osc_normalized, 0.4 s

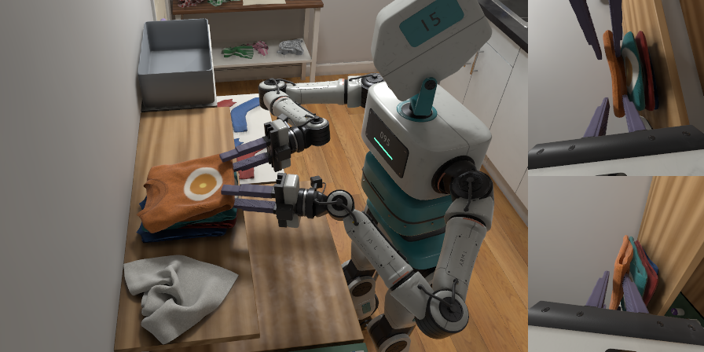R 568 -45 1227, 99 9 -9, -9 3 -100, 31. L 595 70 1225, 85 -51 -10, -10 3 -99, 31. Base. Camera 777 872 2006, -24 -71 -66, -95 32 0

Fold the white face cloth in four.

[-0.199, -0.007, -0.003, 0.000, 0.000, 0.000, 0.51, -0.171, 0.064, -0.003, 0.000, 0.000, 0.000, 0.52, 0.000, 0.000, 0.000]
